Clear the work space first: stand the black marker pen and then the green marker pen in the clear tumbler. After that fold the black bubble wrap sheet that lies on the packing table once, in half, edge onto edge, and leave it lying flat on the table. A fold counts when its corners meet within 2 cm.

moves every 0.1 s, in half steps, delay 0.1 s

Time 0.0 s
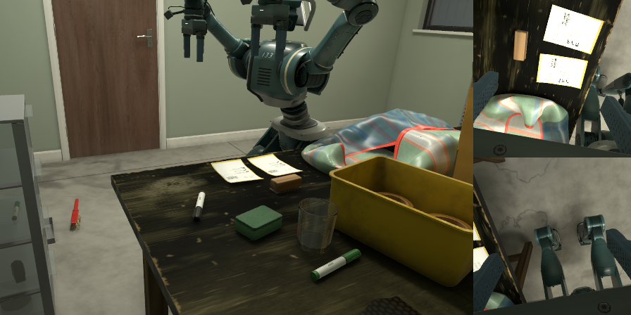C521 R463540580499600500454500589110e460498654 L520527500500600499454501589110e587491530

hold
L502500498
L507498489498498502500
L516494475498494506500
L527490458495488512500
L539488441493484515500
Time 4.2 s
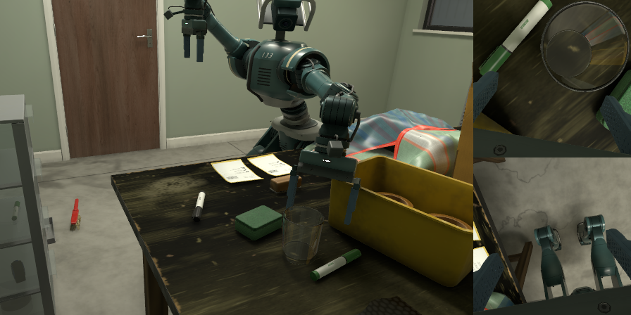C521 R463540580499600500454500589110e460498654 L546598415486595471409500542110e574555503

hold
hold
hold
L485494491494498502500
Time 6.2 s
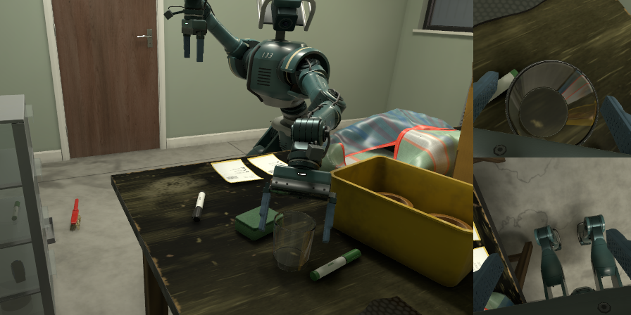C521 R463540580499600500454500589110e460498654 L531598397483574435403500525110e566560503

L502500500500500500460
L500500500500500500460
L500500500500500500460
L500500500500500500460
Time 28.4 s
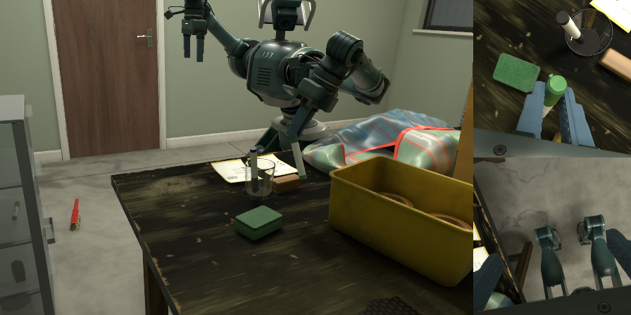C521 R463540580499600500454500589110e460498654 L535565454457590505559524577017e596545508

L480488551524488528500
L480490551524488528500
L480492551524490528500e544506524
L480494551524490528500e542508525
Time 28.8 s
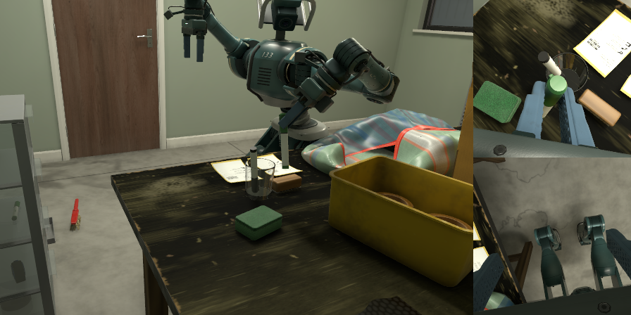C521 R463540580499600500454500589110e460498654 L530563465439578515547521586017e605545513

L478492548524490528500e540506527
L480492545522492526500e536504525
L485496537519494519500
L490496525513494515500
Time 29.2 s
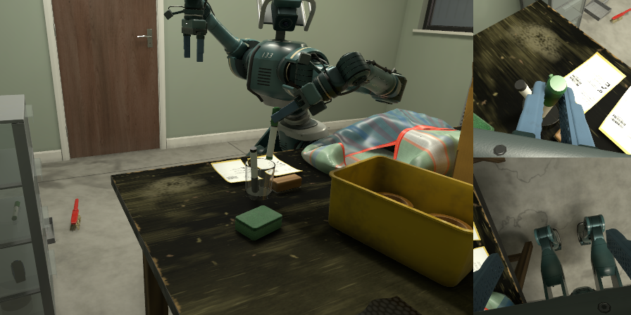C521 R463540580499600500454500589110e460498654 L526562475424561522538515591017e613546518

L495498514
hold
hold
hold
L500522500
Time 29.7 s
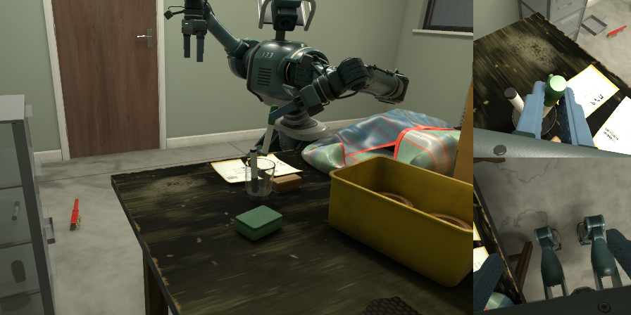C521 R463540580499600500454500589110e460498654 L525562477421557523536512593017e616546520

L500546500
L500568500
L500574500
L502570500
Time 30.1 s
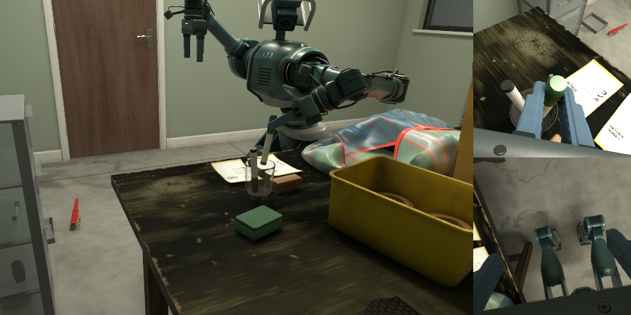C521 R463540580499600500454500589110e460498654 L525570477421557523536513593017e617547521

L502560498500500500500
L502546500
L500534500
L500518500
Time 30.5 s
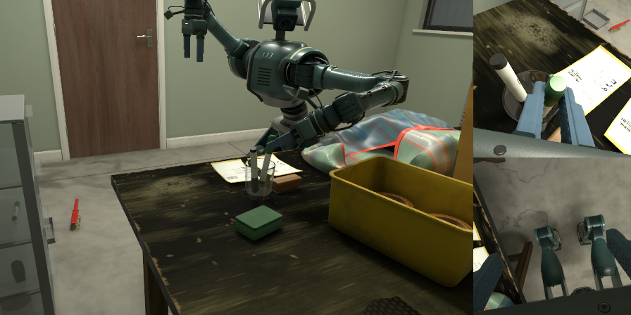C521 R463540580499600500454500589110e460498654 L525582477421556523536513593017e617547521

L500506500500500500521
L500500500
hold
hold
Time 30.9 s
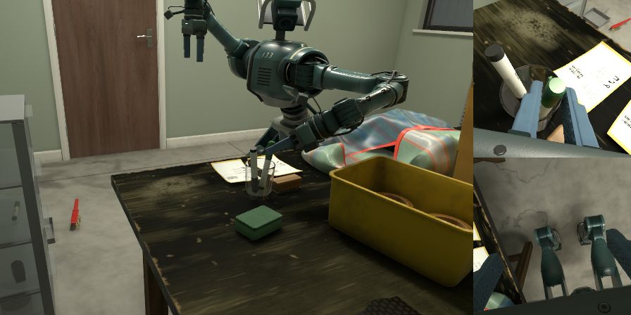C521 R463540580499600500454500589110e460498654 L525585477421556523536513593026e617547521

hold
hold
hold
hold
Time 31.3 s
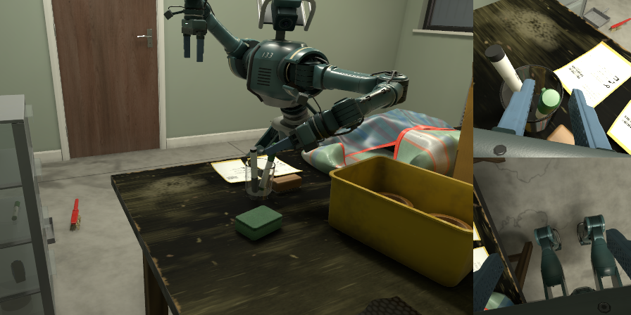C521 R463540580499600500454500589110e460498654 L525585477421557523536513593038e617547521

hold
L500500498499500492500
L502502498495498484500
L502504500492498475500
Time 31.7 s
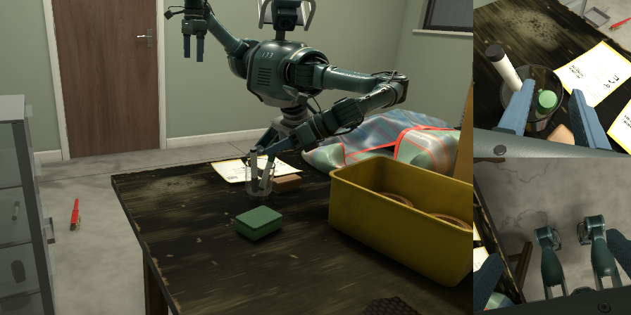C521 R463540580499600500454500589110e460498654 L525585477422558523536512592038e617547521

L502504498490498471500
L502502498489498467500
L504502496489496465500
L504502496489496465500
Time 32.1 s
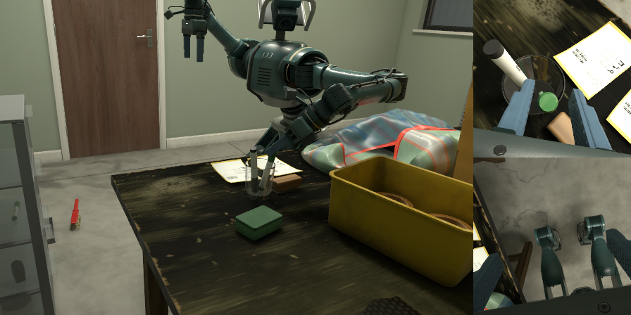C521 R463540580499600500454500589110e460498654 L526585477435574517537511592038e615545519

L504502496489496467500
L504504498489498467500
L504502498489498467500
L502500496489496467500
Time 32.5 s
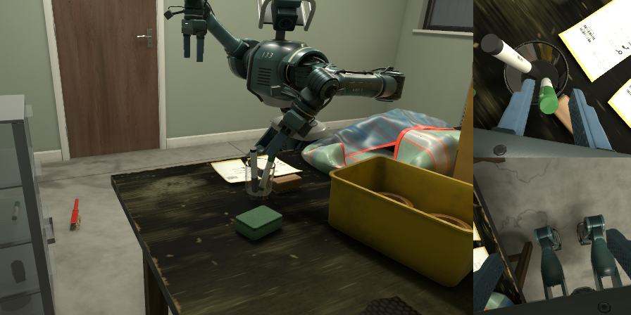C521 R463540580499600500454500589110e460498654 L527586476455589509537510592038e611544516

L502500496488496469500
L502500498492498475500
L504500498493498483500
L502500498497498492500
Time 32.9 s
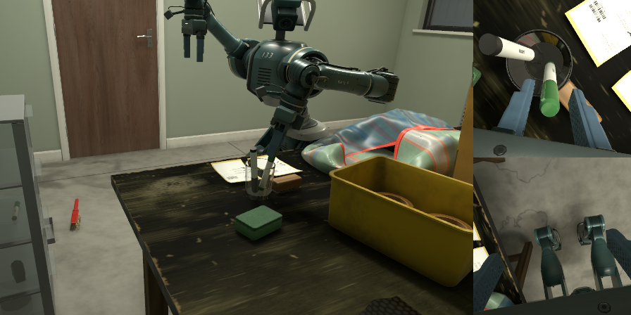C521 R463540580499600500454500589110e460498654 L527586475475597501537509593038e605545512

hold
hold
hold
L500500500500502500462
hold
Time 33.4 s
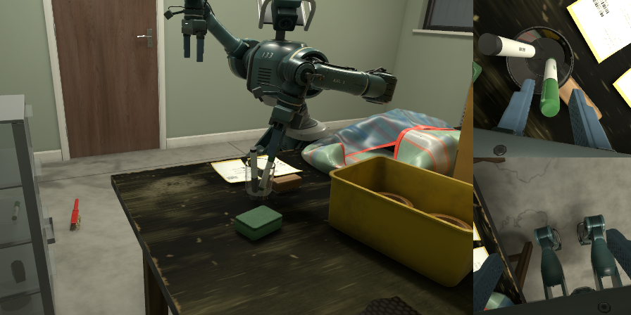C521 R463540580499600500454500589110e460498654 L527586475478598500536509593038e603545512

L500500500500500500500
hold
hold
hold
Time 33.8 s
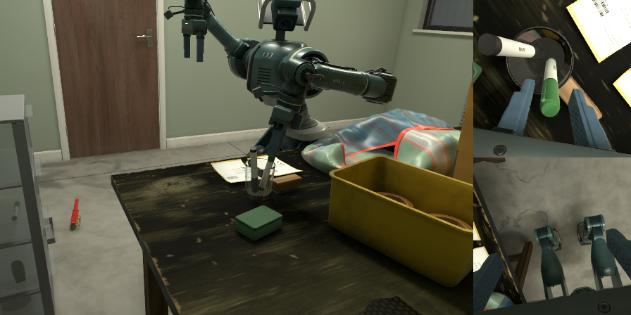C521 R463540580499600500454500589110e460498654 L527586475478598500537509593034e603545512

hold
hold
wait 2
L500496502
L502476504498500502500
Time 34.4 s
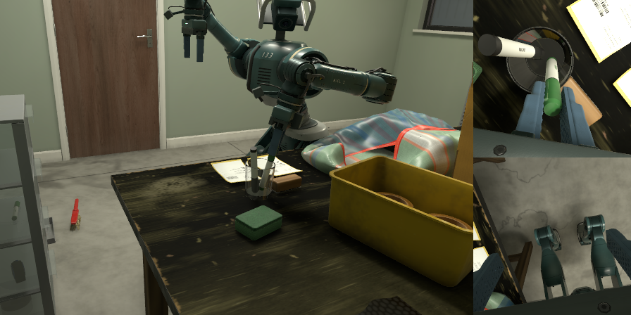C521 R463540580499600500454500589110e460498654 L527586475478598500537509593017e603545512

L503448508494500504500
L505418512488500505500
L505402514485502507500
L508400503484502503500
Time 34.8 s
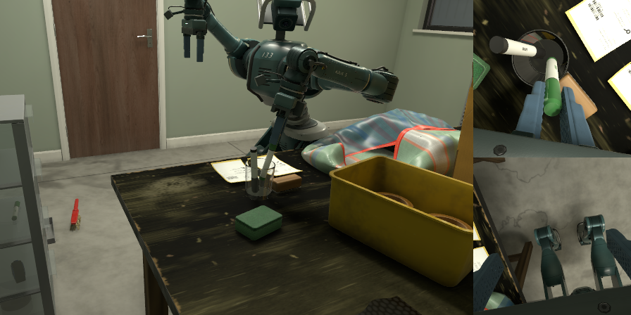C521 R463540580499600500454500589110e460498654 L528576477476597495536514592017e605545512

L509414483480504496500
L512456449479508486500
L514500419480512476500
L516522403480514470500
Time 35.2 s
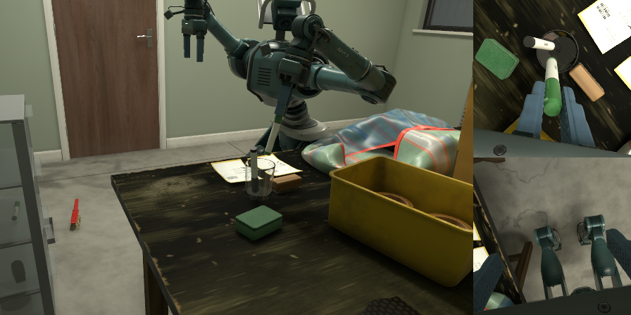C521 R463540580499600500454500589110e460498654 L530559473478596483540525588017e600545510

L516526401478514468500
L516524401476514468500
L516524401476514468500
Re500500498 L516524399478514470500e459500489
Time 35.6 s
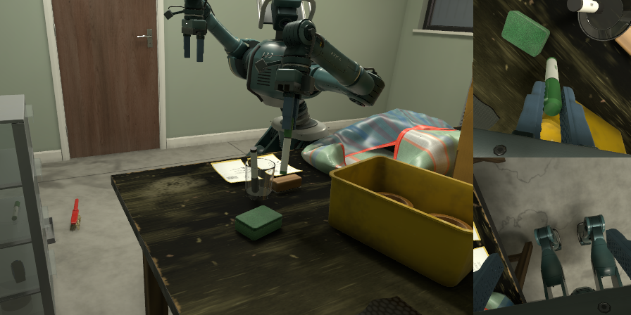C521 R463540580499600500454500589110e460498654 L533564453496595470554527580017e591546506

L516524399478514470500
L518520399476514470500
L518522401476514468500
L520526403476514468500
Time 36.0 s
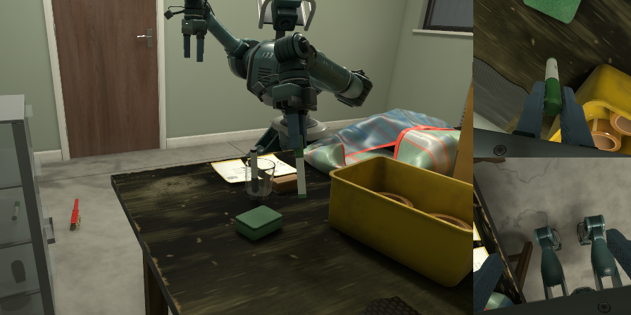C521 R463540580499600500454500589110e460498654 L537568433513589457567525570017e581546504

L521528409476514470500
L527532412476516470500
L531536416476516470500
L534540422474516470500
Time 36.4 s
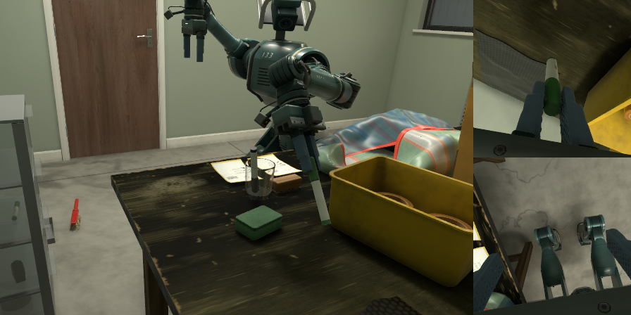C521 R463540580499600500454500589110e460498654 L542573414526577442578519560017e573548502

L538544427474516470500
L541548431476516472500
L545552437476516472500
L549554444476516474500
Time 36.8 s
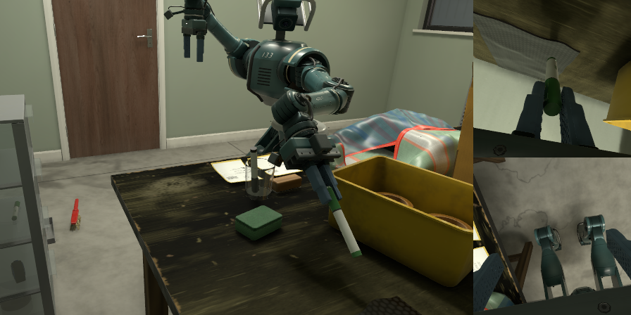C521 R463540580499600500454500589110e460498654 L549582399533560427587511549017e570552502

L546554449478516476500
L539544461481514481500
L528532474487510485500
L517518487493506491500
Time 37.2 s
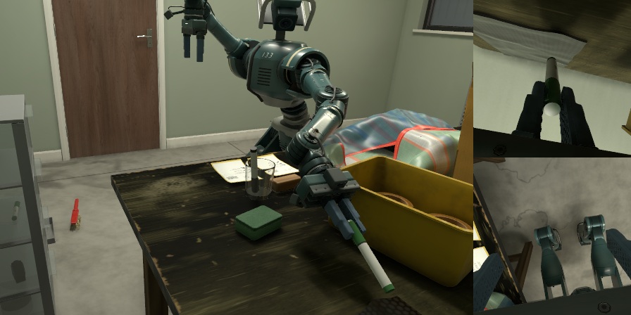C521 R463540580499600500454500589110e460498654 L558592388534542416592502539017e569558503

hold
hold
L500500500
L500504500
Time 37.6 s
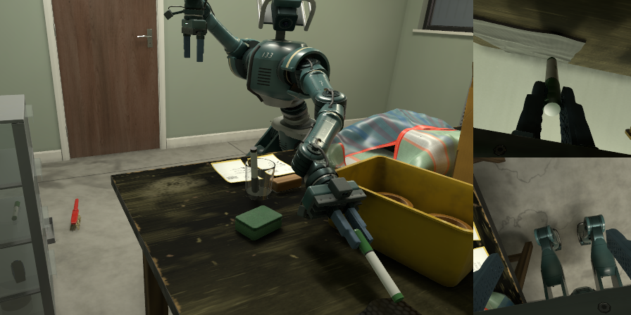C521 R463540580499600500454500589110e460498654 L560594387533538414593500536017e568560503

L500518498
L500532498
L500536498
L500532498
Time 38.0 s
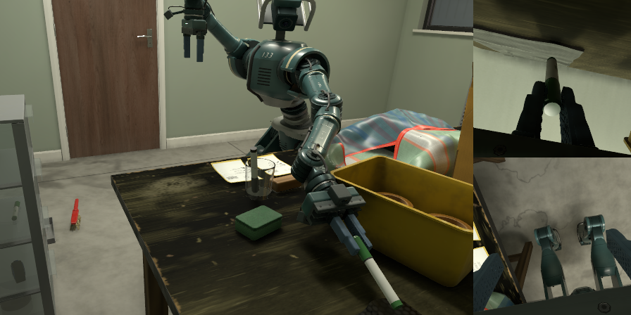C521 R463540580499600500454500589110e460498654 L560599386533538414593500536017e566561503

L502524500
L500520500
L500512500
hold
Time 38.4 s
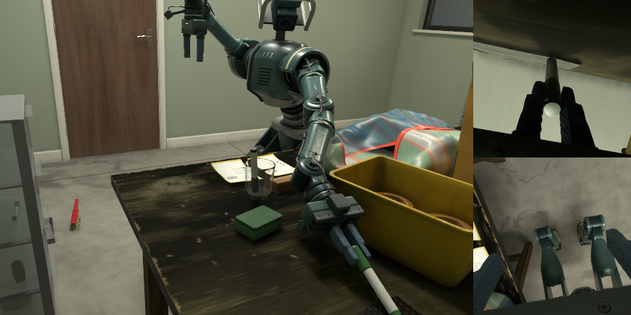C521 R463540580499600500454500589110e460498654 L561603386534536413593500536017e561565504

hold
hold
L493504508
L491504517
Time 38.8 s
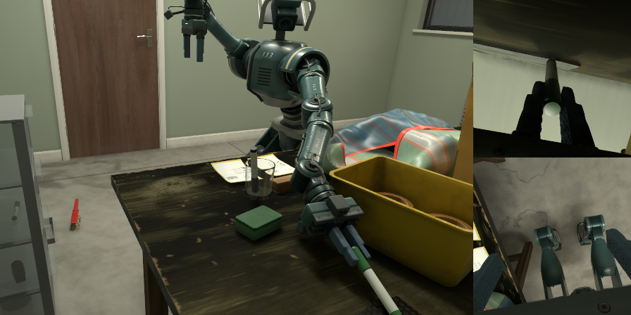C521 R463540580499600500454500589110e460498654 L561603386534537413593500536017e560565504

L488504521
L488504521
L486504519e524488498
L488504519e518486495
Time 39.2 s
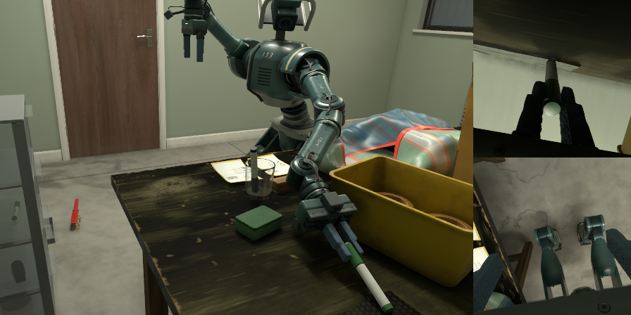C521 R463540580499600500454500589110e460498654 L559603390534536413593500536017e568563504

hold
L498504506
hold
hold
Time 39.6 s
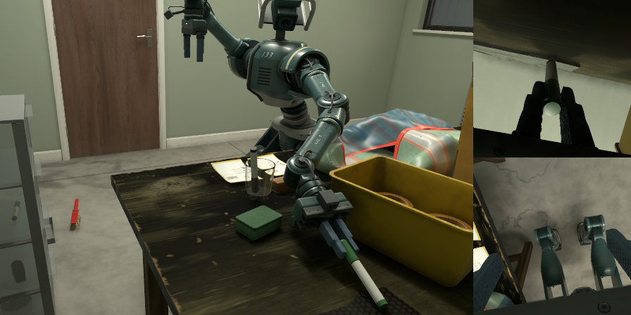C521 R463540580499600500454500589110e460498654 L557604392534537413593500536017e571562504

L493500508506498502500
L487498515508496503500
L480494523512492505500
L476492528514490505500
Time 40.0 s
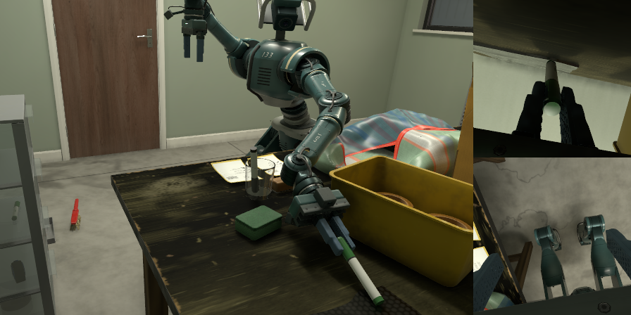C521 R463540580499600500454500589110e460498654 L556603394535539415592500538017e572561504

L473490532515490507500
L473490534515490507500
L475490532515492507500
L479490533515494507500
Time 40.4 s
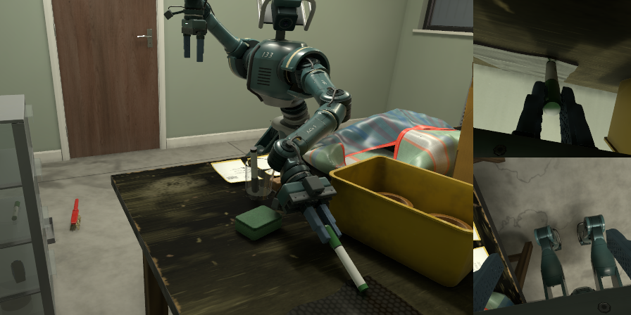C521 R463540580499600500454500589110e460498654 L550601401539548422590500545017e572559503

L481490533515496507500
L481490533515496507500
L479492533515496509500
L479492533515494509500
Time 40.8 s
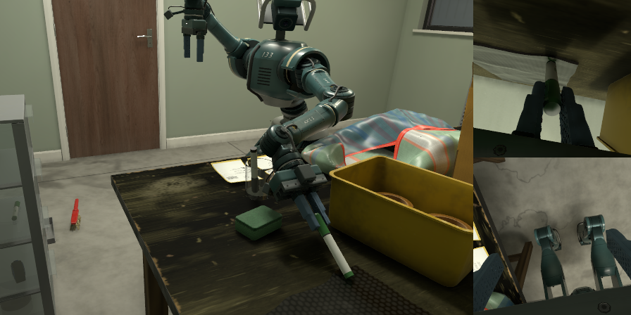C521 R463540580499600500454500589110e460498654 L546598408539557428588500547017e573557503

L483492533515496507500
L483494535513498507500
L485494535511500507500
L485494535511500507500
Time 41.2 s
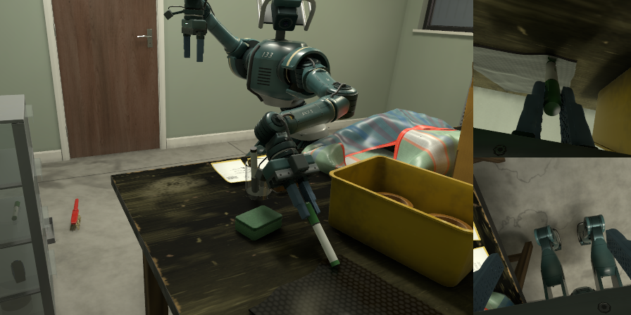C521 R463540580499600500454500589110e460498654 L542596415537565434587500549017e575555503

L485494535512500505500
L485494533512500505500
L486496527510500505500
L490498519508500505500
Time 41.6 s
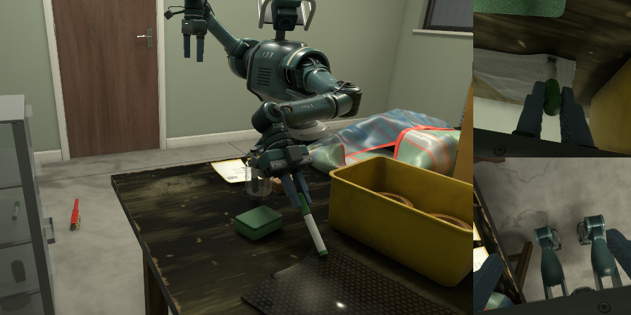C521 R463540580499600500454500589110e460498654 L539595422534571439587500549017e577554503

L495500510
hold
hold
L502500506506500502500
L501498516508500505500
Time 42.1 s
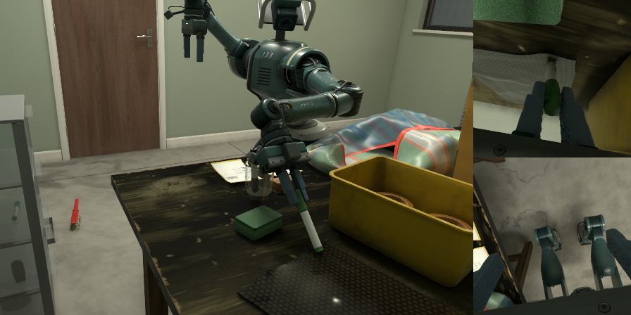C521 R463540580499600500454500589110e460498654 L538594424534573440587500549017e578553503

L502494526511500507500
L502492532513502507500
L503492534515502507500
L503492534515502507500
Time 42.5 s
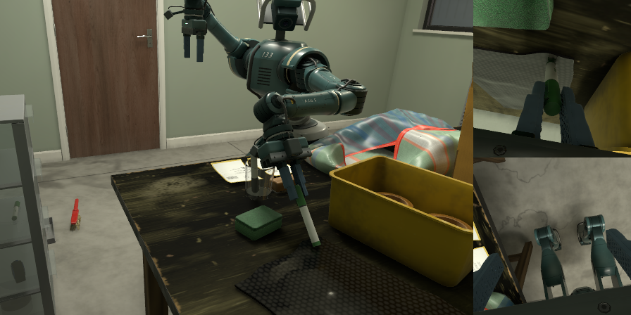C521 R463540580499600500454500589110e460498654 L538593428530578445588500548017e581552504

L503492534515502507500
L503494532515502507500
L502496526511502507500
L500498520508502505500
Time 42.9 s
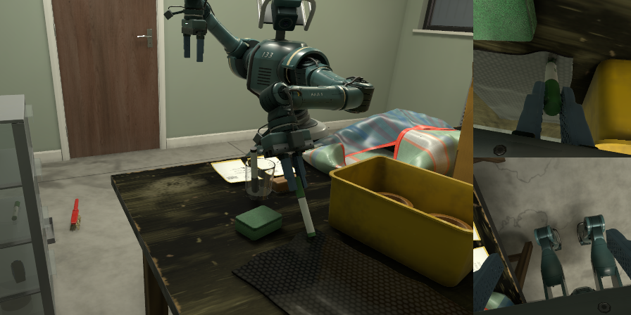C521 R463540580499600500454500589110e460498654 L539591435525584452589500547017e586550505

L501500512506500502500
L502500504
L500500500502500500500
hold
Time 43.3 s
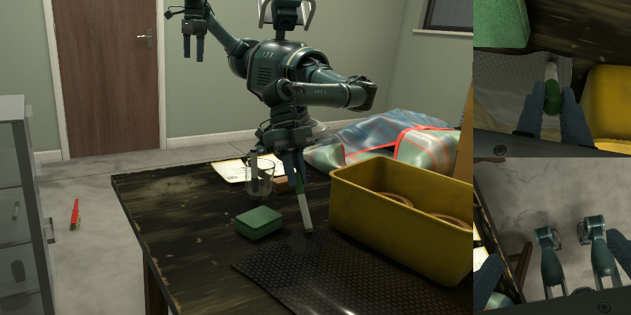C521 R463540580499600500454500589110e460498654 L539591438523587456589500546017e588550505

L500498500
L500480500500498502500
L498454502502496506500
L493430515501494512500
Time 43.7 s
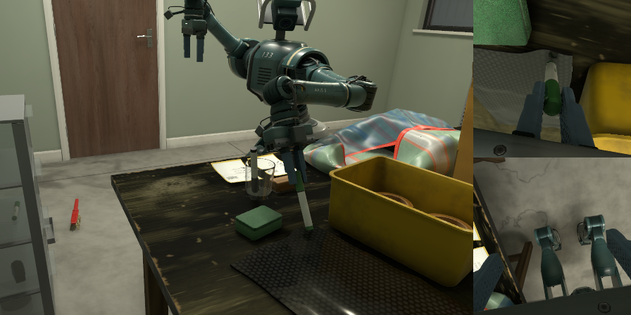C521 R463540580499600500454500589110e460498654 L539588438523587456588501547017e588550505

L487420533501494516500
L486426557502492520500
L482438577504488522500
L479452591504488524500
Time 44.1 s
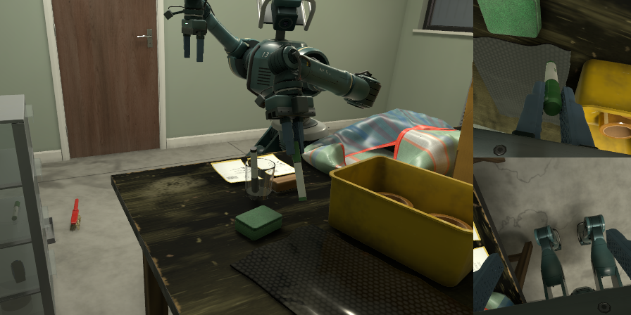C521 R463540580499600500454500589110e460498654 L537574445515589458586510550017e590547506

L474460596504486528500
L472470598506486531500
L468478598508486531500
L467488594508486531500
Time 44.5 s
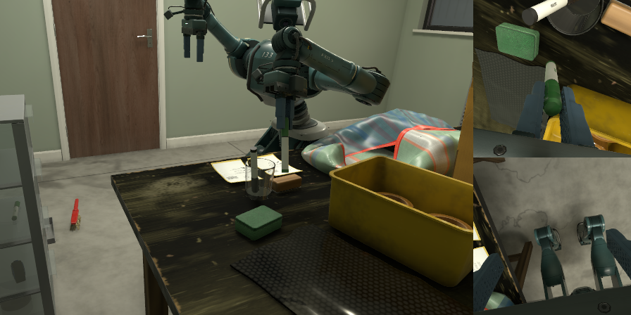C521 R463540580499600500454500589110e460498654 L531565467499592461576526559017e596545508

L469492584506486529500
L475498566504488524500
L480500547503492518500
L490500523
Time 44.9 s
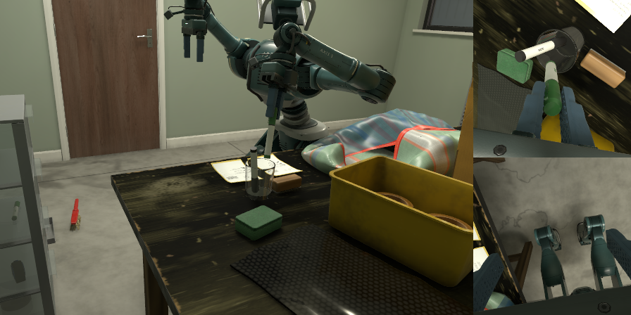C521 R463540580499600500454500589110e460498654 L526563481486592463565537566017e601544510

hold
L500500502502500500500
hold
hold
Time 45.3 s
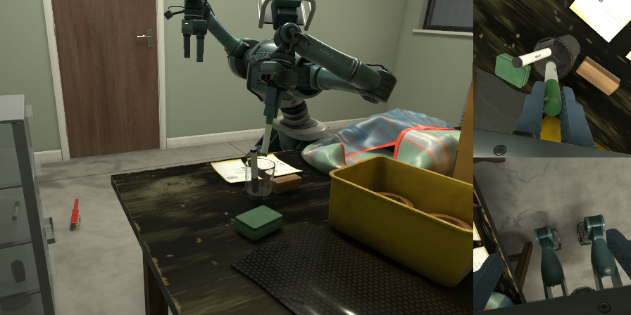C521 R463540580499600500454500589110e460498654 L525563485483592464563538568017e602544511

L501514492508500501500
L503528484516500501500
L506544476526502502500
L506554474532504502500
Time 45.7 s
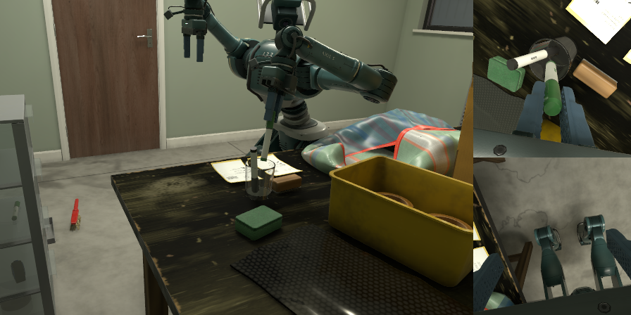C521 R463540580499600500454500589110e460498654 L525567483482594471563533570017e602544511

L506558470534502503500
L504554470532502500500
L504546474528502500500
L502536480522502500500
